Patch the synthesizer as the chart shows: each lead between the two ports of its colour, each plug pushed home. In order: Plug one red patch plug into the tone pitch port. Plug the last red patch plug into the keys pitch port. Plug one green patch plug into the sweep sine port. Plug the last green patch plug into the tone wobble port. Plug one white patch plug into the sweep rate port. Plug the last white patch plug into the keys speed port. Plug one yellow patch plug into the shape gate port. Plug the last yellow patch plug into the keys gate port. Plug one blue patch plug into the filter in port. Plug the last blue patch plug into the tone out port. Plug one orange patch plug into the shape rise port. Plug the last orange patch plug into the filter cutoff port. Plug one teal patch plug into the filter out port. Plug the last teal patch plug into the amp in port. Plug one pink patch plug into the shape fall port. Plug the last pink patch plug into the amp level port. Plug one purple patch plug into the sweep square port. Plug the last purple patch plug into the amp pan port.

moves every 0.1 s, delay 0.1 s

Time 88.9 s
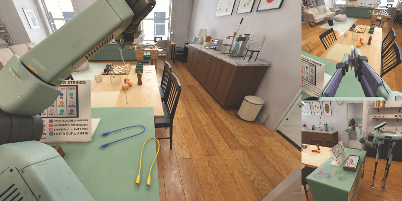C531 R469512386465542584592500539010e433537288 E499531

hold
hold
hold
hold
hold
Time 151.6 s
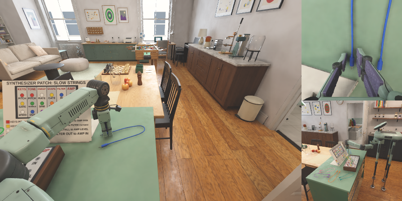C531 R442617367497600499541500409024e418565282 E499531

hold
hold
hold
hold
hold
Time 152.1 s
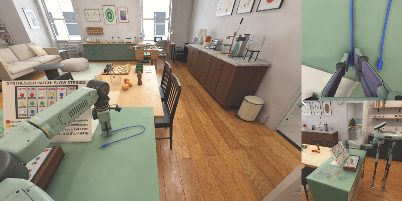C531 R442617367497600499541500409011e418565282 E499531

hold
hold
hold
Re499508501
Re498517502
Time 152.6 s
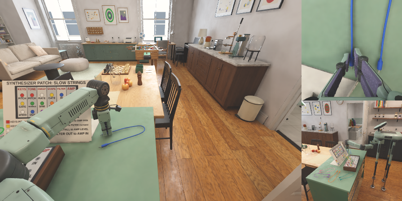C531 R442617367497600499541500409011e418565282 E499531

Re498521503
R500496499
R501490497500499500500e500489496
R501479493501496498500e500474490
R501469486502493496500e497475481
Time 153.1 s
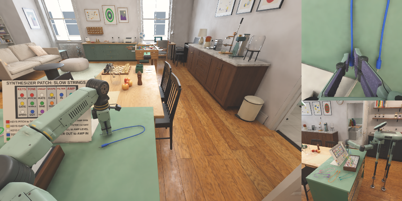C531 R442615367498600499541500409011e417569283 E499531

R501461477505488493500
R501458468506483490500
R497459462508478488500
R491460459510475487500
R483461463512474487500
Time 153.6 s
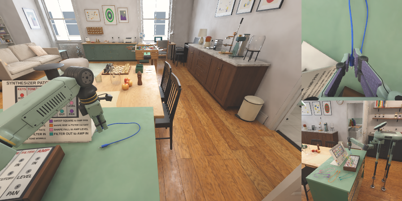C531 R442595354510599510563502422010e413561264 E499531

R474462471513475487500
R464463479514477489500
R456464486515478491500
R452466490516479493500
R449469490517479494500
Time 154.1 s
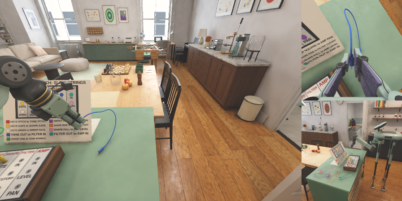C530 R427575339519589541591500458010e410564236 E499531

R446475487518477496500
R445483484519475497500
R447496484519475499500
R447509484519475501500
R451523485518477502500
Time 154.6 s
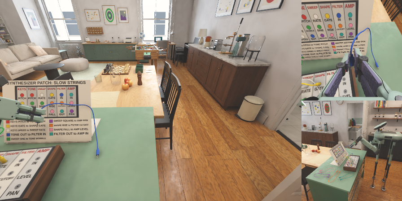C531 R398564333500569572600500499010e412574216 E499531

R459533488515480503500e511563479
R469540489512483503500e511576495
R479544491509488502500e515577503
R487540492505492502500e516565509
R494534493502495501500e516555511
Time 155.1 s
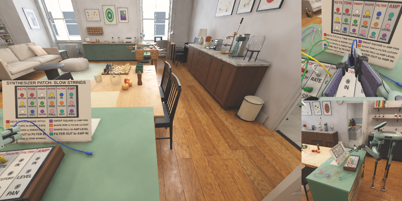C531 R378581326472548583595500533010e419607207 E499531

R498525495501497501500e514540510
R500518497e510526508
R500510498e505513505
hold
hold
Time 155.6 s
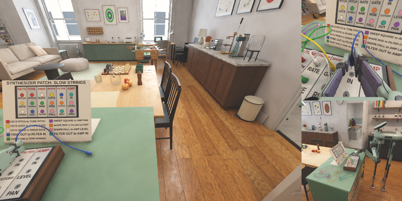C531 R377593323467545583593500537010e426626212 E499531

hold
R502501497e503505502
R503503494e505510503
R503505495e506512505
R501505497e504511506
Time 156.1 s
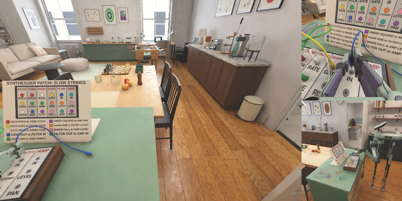C531 R377594322467545583593500537010e427628212 E499531

R501505499
R501506500
R500506500
R500506499
R501505497e504506502
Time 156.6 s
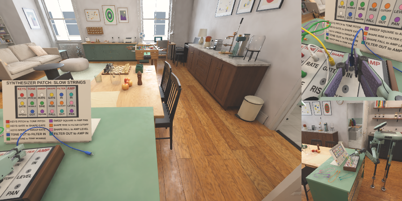C531 R378596321467545583593500537011e429632214 E499531

R502504495e504507504
R502503493e503504502
R502503493
R502504494
R502504495
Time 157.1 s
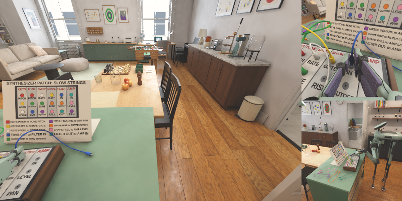C531 R378597319466544583593500537011e431636215 E499531

R501504497
R500504499498500499500
R499503500494500497500
R499502501489500495500
R499501501486500494500
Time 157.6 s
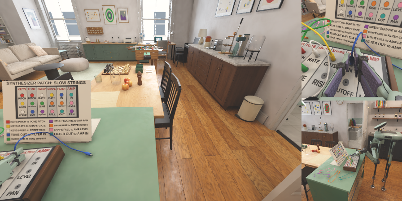C531 R379598318467547582593500537011e430634214 E499531

R500501501487500495500
R500501501487499495500
R500501501488499495500
R500501500492500496500
hold
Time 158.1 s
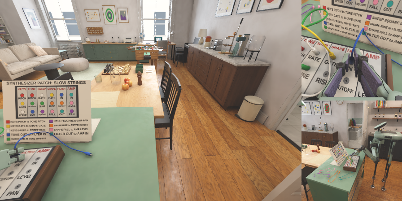C531 R378597319472566569593500538011e420619216 E499531

hold
R500505499499500500500
R500508499
R500511499
R500512500
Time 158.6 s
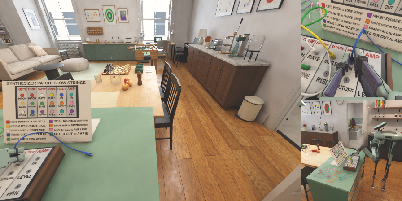C530 R378598319472568568593500538011e419618216 E499531

R500509500
hold
R500505501
R500501501
R500500501
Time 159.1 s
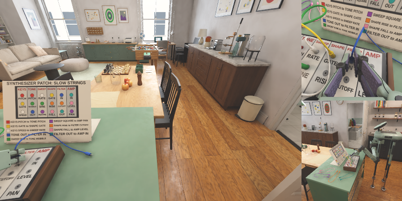C530 R378598319472567568593500538011e420619216 E499531

hold
hold
R500500500500500500515
R500500500500500500513
hold
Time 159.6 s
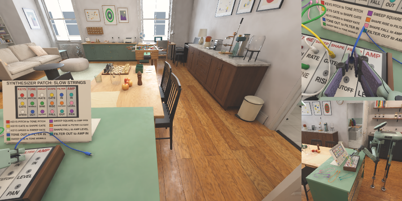C531 R378598319473569567593500538012e419618216 E499531

hold
hold
hold
R501498498
R502495496
R504487491498500499500
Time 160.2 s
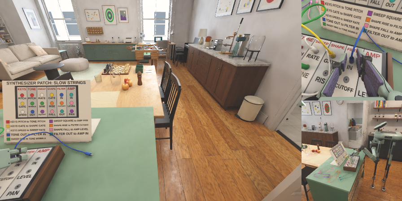C531 R379598319473569567593500538024e419618216 E499531

R506477486497500499500
R509466482496500498500
R512457481494500497500
R518452486492500497500e488444495
R524451493492499497500e491434494
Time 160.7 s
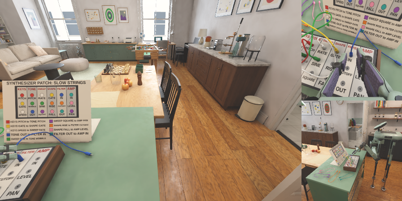C531 R382584311475574563593500538024e416605214 E499531

R532457502494498497500
R539465511496498498500e499445501
R543479520497497498500e500454505
R546492524497494499500e501458509
R544509527497492498500e502464510
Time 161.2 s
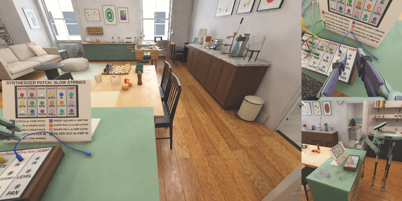C531 R401563314475581554591500541024e413574214 E499531

R541523528496491497500e500472515
R538535527494488495500
R533542525492485494500
R528545523490482491500
R524546520489479488500
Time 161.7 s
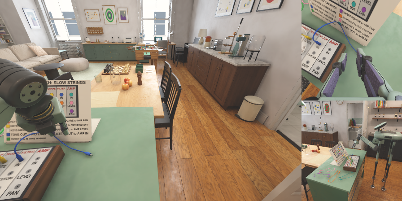C531 R422576328471587539581500559024e413559225 E499531

R517543516488477485500
R511537512487476483500
R506531509488476482500
R503522506490479482500
R500515502493484485500
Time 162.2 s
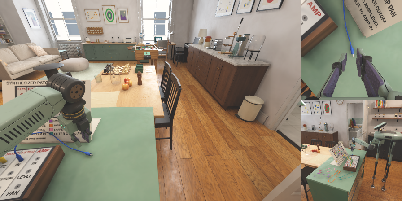C531 R430598336487599508548499587024e411557247 E499531

R499509501495489490500e501497504
R499504500497494494500e503490499
hold
hold
hold
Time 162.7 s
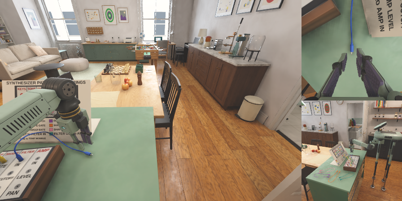C531 R430602336504600498532500595024e412556250 E499531

R496509502
R492518503501501500500
R491527503
R492530503500501501500
R495524502500501501500
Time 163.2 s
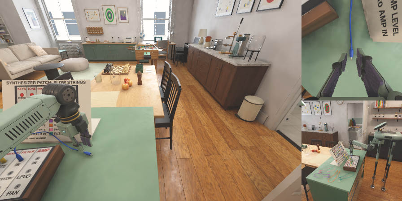C531 R428609337504600499533500595024e411560250 E499531

R498515501
R499507499
hold
hold
hold
